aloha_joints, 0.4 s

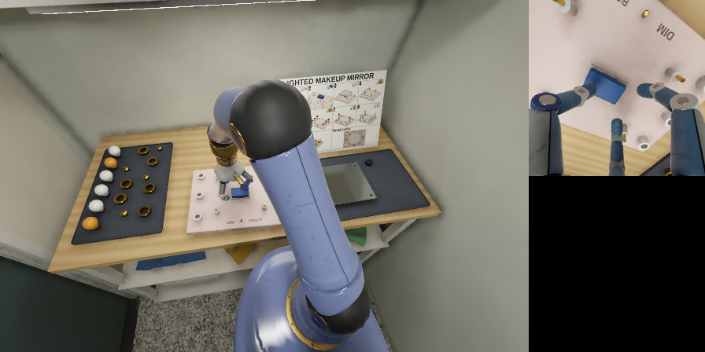R joints -35 28 -12 110 9 42 -69, 451 186 65, 0 1 -100, 5 100 1, 62, tips 0 -39 146, 34 20 146, -34 20 146. Torso joints 530. Base. Camera 13 141 706, 59 -9 -80, -15 -99 0
[-0.613, 0.489, -0.212, 1.926, 0.158, 0.737, -1.212, 0.44, 0.000, -0.039, 0.146, 0.034, 0.020, 0.146, -0.034, 0.020, 0.146, 0.530, 0.000, 0.000, 0.000]

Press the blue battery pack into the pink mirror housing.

[-0.640, 0.537, -0.223, 1.914, 0.188, 0.705, -1.217, 0.44, 0.000, -0.040, 0.146, 0.035, 0.021, 0.146, -0.035, 0.020, 0.146, 0.530, 0.000, 0.000, 0.000]
